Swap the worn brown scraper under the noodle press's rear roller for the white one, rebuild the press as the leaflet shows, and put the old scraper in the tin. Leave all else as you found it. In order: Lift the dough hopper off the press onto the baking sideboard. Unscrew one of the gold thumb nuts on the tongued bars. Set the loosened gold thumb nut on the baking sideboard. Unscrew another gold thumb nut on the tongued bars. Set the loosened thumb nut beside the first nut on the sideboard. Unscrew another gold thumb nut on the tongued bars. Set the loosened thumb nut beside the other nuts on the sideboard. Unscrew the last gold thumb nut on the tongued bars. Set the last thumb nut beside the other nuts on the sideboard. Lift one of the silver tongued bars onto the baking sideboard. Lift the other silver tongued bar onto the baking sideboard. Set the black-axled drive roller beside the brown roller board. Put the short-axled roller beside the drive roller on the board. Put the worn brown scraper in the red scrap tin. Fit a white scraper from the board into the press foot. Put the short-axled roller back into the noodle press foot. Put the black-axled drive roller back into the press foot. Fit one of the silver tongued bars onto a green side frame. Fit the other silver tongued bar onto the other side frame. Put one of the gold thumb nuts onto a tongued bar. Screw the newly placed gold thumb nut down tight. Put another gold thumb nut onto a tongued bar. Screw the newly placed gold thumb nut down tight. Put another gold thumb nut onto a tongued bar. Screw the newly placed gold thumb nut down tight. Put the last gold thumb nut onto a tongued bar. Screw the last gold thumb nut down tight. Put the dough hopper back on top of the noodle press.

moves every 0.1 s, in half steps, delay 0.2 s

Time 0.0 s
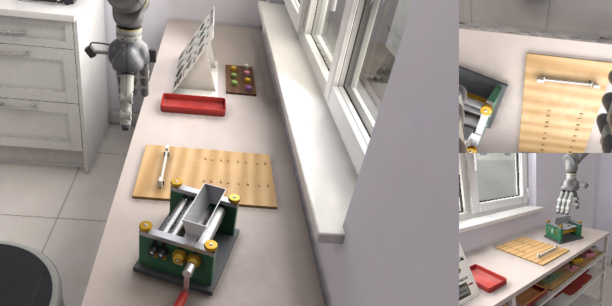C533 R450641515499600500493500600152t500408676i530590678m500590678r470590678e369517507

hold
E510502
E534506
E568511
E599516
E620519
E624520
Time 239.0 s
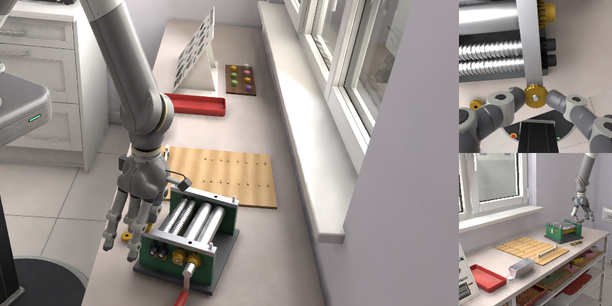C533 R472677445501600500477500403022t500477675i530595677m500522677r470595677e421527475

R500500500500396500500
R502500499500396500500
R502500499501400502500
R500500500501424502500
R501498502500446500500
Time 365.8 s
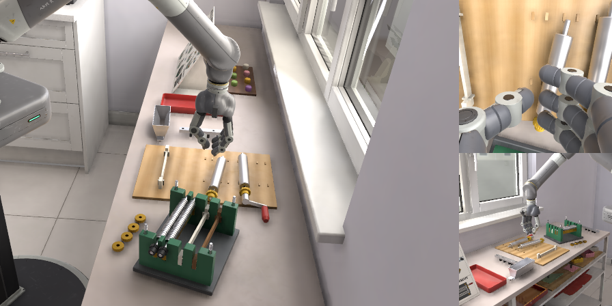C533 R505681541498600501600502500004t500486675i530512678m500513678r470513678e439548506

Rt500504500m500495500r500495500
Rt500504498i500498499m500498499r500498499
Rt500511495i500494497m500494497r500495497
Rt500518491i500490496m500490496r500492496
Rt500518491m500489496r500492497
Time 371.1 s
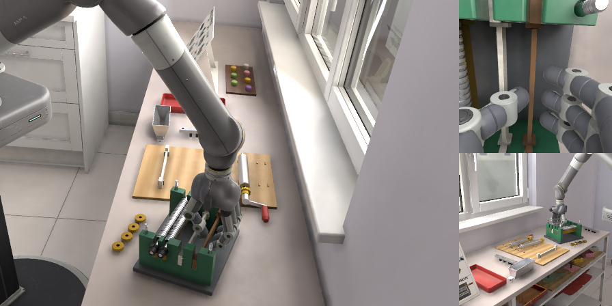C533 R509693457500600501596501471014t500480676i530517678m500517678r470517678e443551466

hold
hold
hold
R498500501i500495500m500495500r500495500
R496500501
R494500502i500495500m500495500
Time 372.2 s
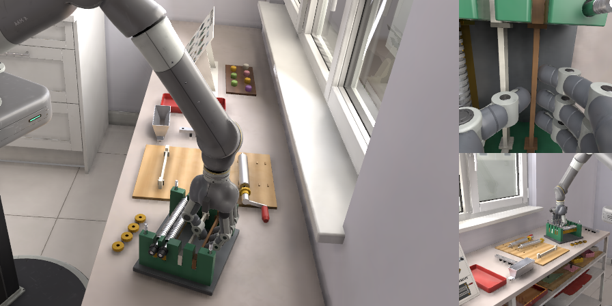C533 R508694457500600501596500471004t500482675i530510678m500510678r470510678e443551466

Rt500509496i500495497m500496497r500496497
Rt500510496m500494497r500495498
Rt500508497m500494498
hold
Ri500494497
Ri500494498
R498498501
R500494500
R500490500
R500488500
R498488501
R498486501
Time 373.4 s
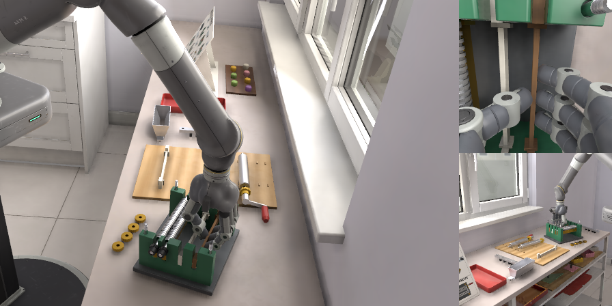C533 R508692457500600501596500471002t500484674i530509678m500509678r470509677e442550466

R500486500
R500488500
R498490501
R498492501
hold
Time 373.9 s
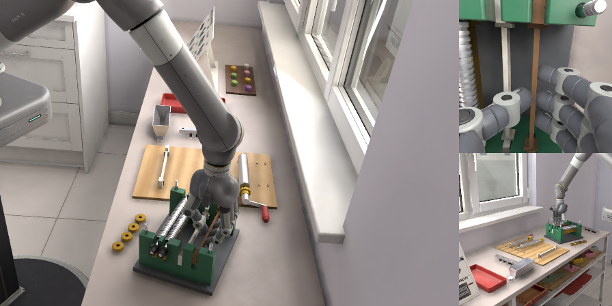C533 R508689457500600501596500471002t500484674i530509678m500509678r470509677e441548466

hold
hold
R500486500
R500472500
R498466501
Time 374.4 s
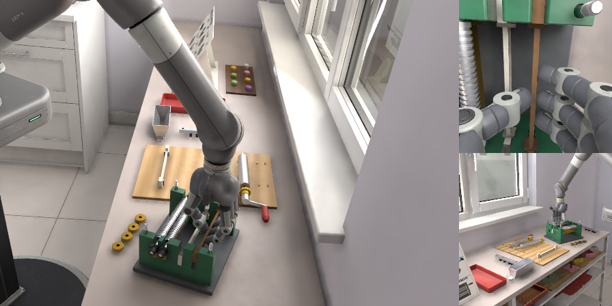C533 R508688457500600501596500471002t500484674i530509678m500509678r470509677e440547466

R498470501
R498470501
R498468501
R500470500
R501472498
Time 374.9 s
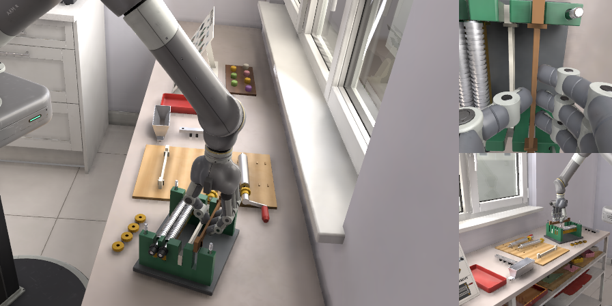C533 R508679457500600501596500471002t500484674i530509678m500509678r470509677e436542467

R501482498
R500494500
hold
hold
R497478503498496501500
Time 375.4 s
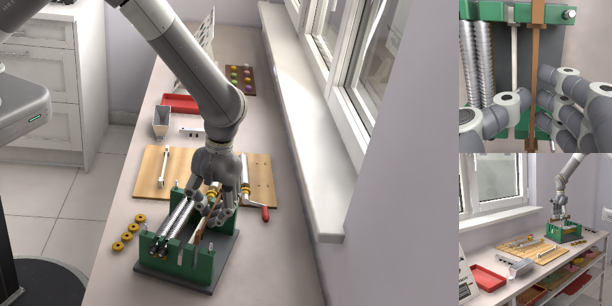C533 R508675457500600501596501471002t500484674i530509678m500509678r470509677e435540467

R492458510498492501500
R489462528499486498500
R487478543499478498500
R489488557499474498500
R488490572499474498500
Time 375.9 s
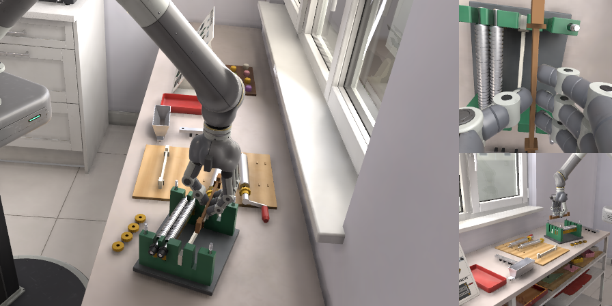C533 R506668463501600500598499482001t500484674i530509678m500509678r470509677e430535470

R488494584500474500500
R487496591502474499500
R488498599501474498500
R487496603499474498500
R487496605499474498500
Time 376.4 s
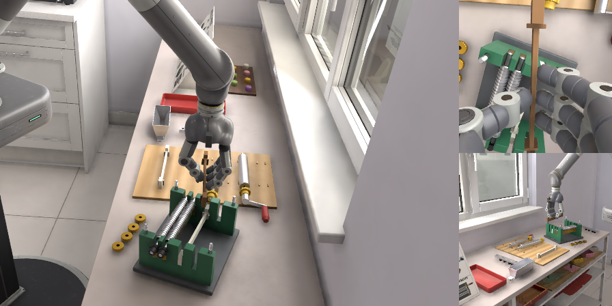C533 R502666489503600501599497510001t500484674i530509678m500509678r470509677e427532478

R487498605501472498500
R487500605501472498500
R489500603501474498500
R488500601501474498500
R486500593503472497500
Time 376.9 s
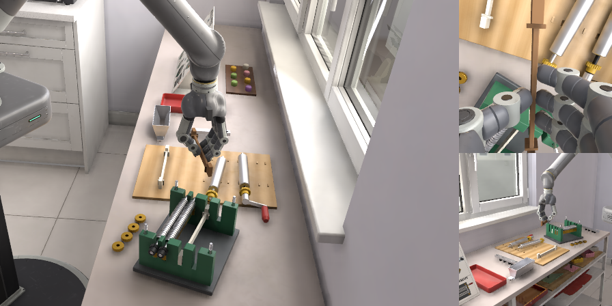C533 R498666518505600502594495535001t500484674i530509678m500509678r470509677e426531488

R487500591505472496500
R487502591505472495500
R487504591505472495500
R489506588505472496500
R489508588507472496500
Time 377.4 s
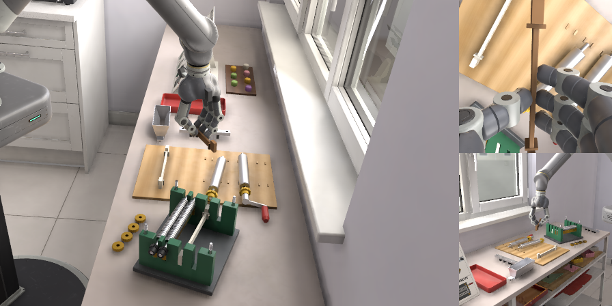C533 R494667544507599507580490559001t500484674i530509678m500509678r470509677e427533496

R487508589507472494500
R486508587505474495500
R486508587505472495500
R487510589507472494500
R489512588507472496500
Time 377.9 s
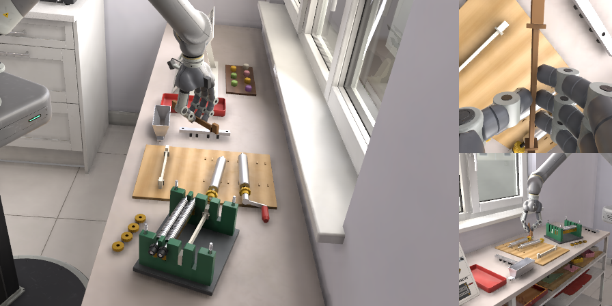C533 R490670568508599514561484577001t500484674i530509678m500509678r470509677e430538504

R489512590505472496500
R491512588505472495500
R491512588507472494500
R493512587507474494500
R497514588507476496500
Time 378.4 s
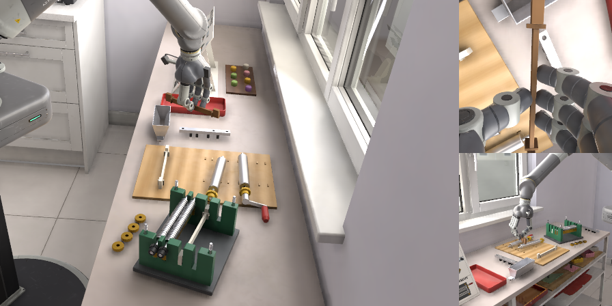C533 R488673591508598520540478589001t500484674i530509678m500509678r470509677e435546513

R496514590510480497500
R495516588512482497500
R495518588512482497500
R497522588510482497500
R498526590510482497500
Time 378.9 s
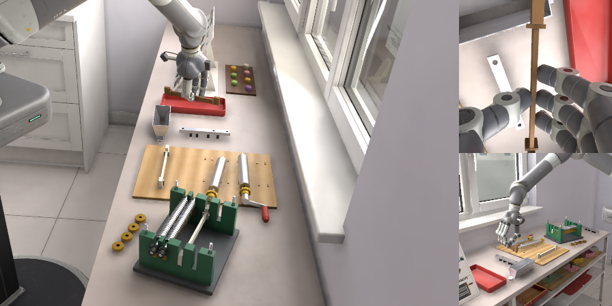C533 R486677616505596529521470593001t500484674i530509678m500509678r470509677e439559523

R497528588512482497500
R497530582512482497500
R496532578512482497500
R500538575510484497500
R499548571506488498500
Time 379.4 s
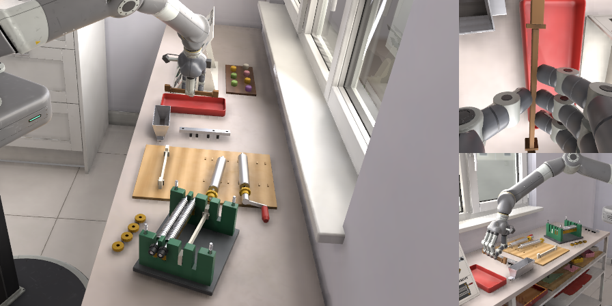C533 R485685639501593538504462593001t500484674i530508678m500509678r470509677e441579535

R498556563504492499500
R499552550
R501540533502498499500
R500520516
hold
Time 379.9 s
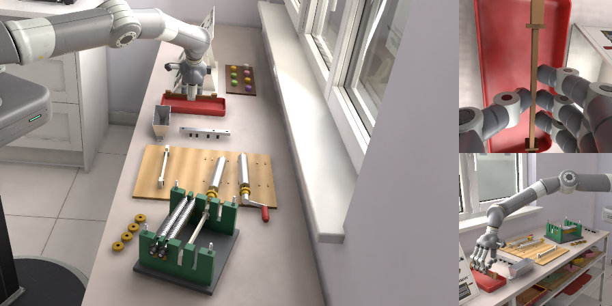C533 R484699655497592540496460592001t500484674i530508678m500509678r470509677e436603548

hold
Rt500507498i500494497r500494498
R500500500
R502502501
R502506501
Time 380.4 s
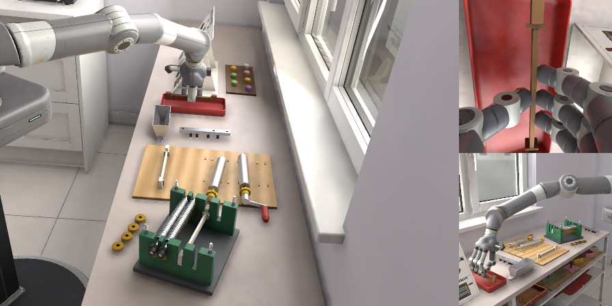C533 R485700656498591540496460591001t500484675i530508677m500509678r470509677e435605549

R501508502
R502508501
R504510499
R502512499
R502508501
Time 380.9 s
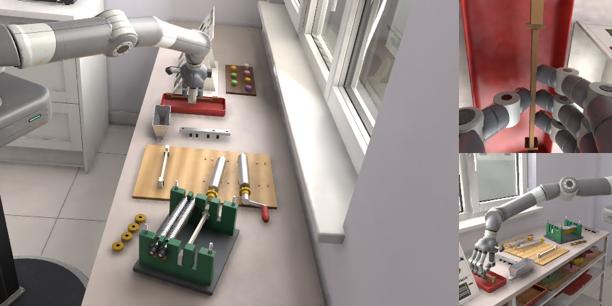C533 R485702656498591540496460591001t500484675i530508677m500509678r470509677e434608550

R502508501
R502510501
R502512501
R502510501
R502508501
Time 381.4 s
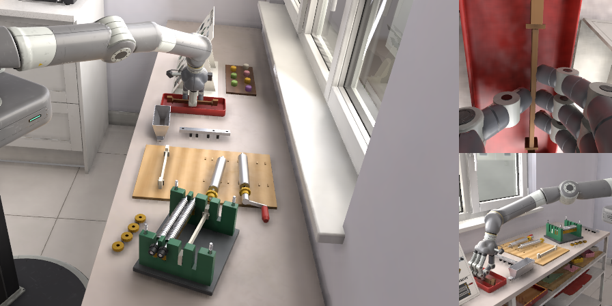C533 R486705656498591540496460591001t500484675i530508677m500509678r470509677e433613551

R502504501
R499498498
R498498499
hold
hold
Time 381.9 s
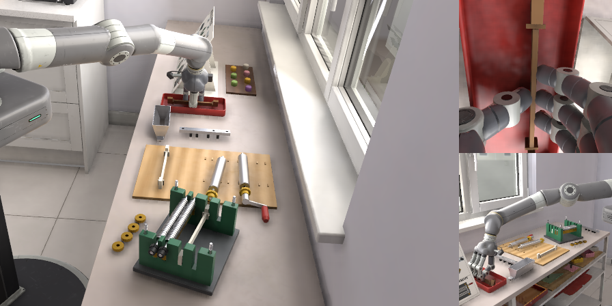C533 R486705656498591540496460591001t500484675i530508677m500509678r470509677e432614552

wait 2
Rt500504499i500498499m500497499r500497499
R500496500t500501500i500499500m500499500r500499500
R500494500t500498500i500501500m500502500r500502500
R500494500t500497500i500503500m500503500r500503500
Rt500496500i500504500m500504500r500504500
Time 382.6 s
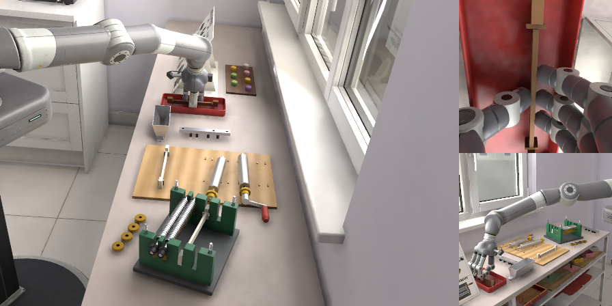C533 R486705657498591540496460591003t500483675i530509678m500509678r470510678e432614552

R499496498t500491500i500512500m500511500r500511500
Rt500493500i500511500m500511500
Rt500497500i500509500r500508500
Rt500499500
hold
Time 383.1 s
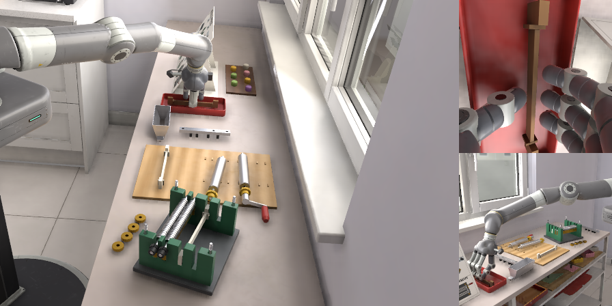C533 R486704656498591540496460591022t500475675i530521678m500521678r470521678e433613551

R500496500
R499478496500502500500
R497456488498504499500
R495436472494508500500
R490428457490516501500
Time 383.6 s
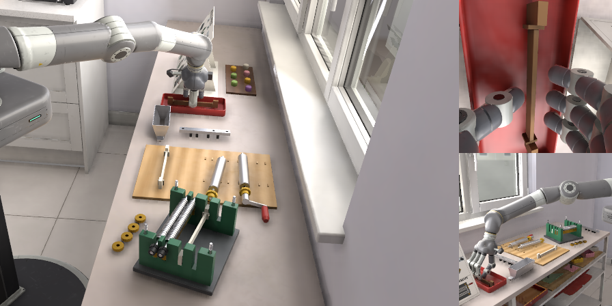C533 R486701656498592540497460592024t500475675i530522678m500522678r470522678e435606549

R488428441488524501500
R483436424486528504500
R483450415485530504500
R485464415485532504500
R484478419487532506500
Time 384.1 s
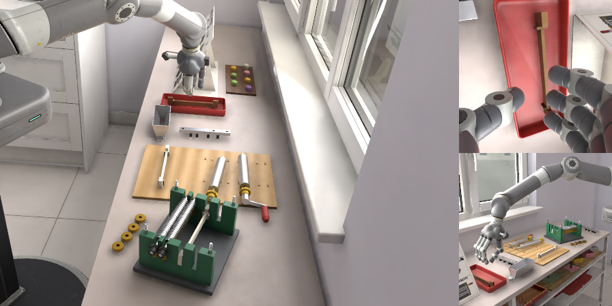C533 R483683640505595531516468593024t500475675i530522678m500522678r470522678e436573540

R485488423489532507500
R486494425489534507500
R486494425489534507500
R484494426491532506500
R486494425491532506500
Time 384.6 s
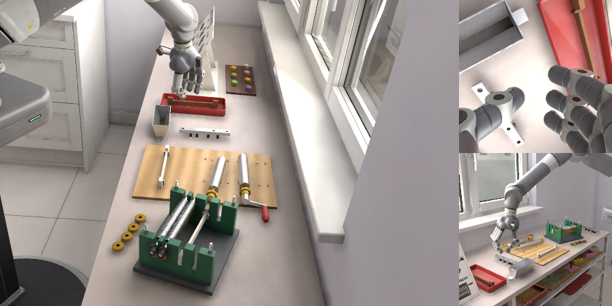C533 R480679618509598520547479586024t500475675i530522678m500522678r470522678e431556533

R488494426491534506500
R488496426492534508500
R490498424491532506500
R490498424491532506500
R490498424491532506500
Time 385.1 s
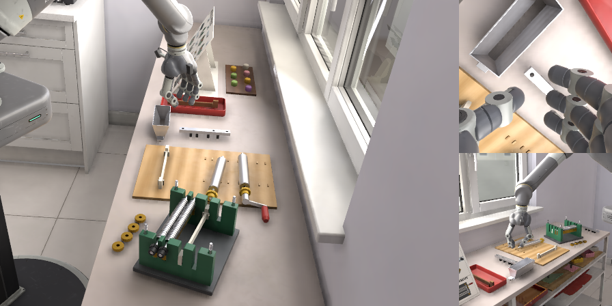C533 R476677597507599510573487568024t500475675i530522678m500522678r470522678e426546527

R491500422491534506500
R491504420495534505500
R490506418497534505500
R490514416497534505500
R489524414497534505500
